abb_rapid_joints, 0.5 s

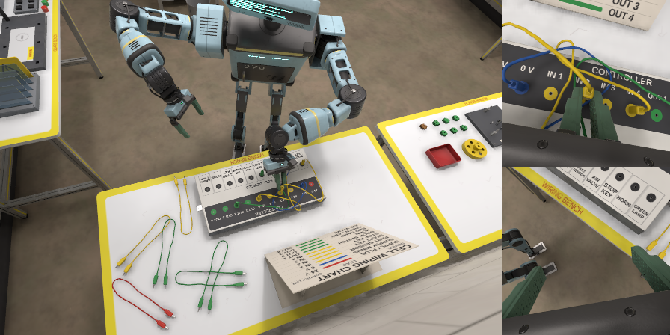R joints -9 117 43 114 126 -59 -37, 473 -272 213, 15 45 -88, 95 -31 0, 110. L joints 123 15 -101 82 -121 82 -87, 662 89 115, 54 22 -81, 37 -93 0, 12. Torso joints 379. Base. Camera 1090 -67 1056, -47 3 -88, -6 100 7
T_ROB_R: MoveAbsJ [-9.4,116.8,42.6,113.9,125.9,-59.3,-37.1], vmax, fine, tool0;
T_ROB_R: g_MoveTo 110.0;
T_ROB_L: MoveAbsJ [123.4,14.8,-100.9,81.6,-120.6,81.5,-86.6], vmax, fine, tool0;
T_ROB_L: g_MoveTo 11.8;
Set_torso [378.9];
Set_base [0.0,0.0,0.0];

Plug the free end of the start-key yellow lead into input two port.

T_ROB_L: MoveAbsJ [121.4,14.5,-102.1,81.2,-122.5,79.9,-85.3], vmax, fine, tool0;
T_ROB_L: g_MoveTo 0.0;
Set_base [0.2,0.2,0.0];
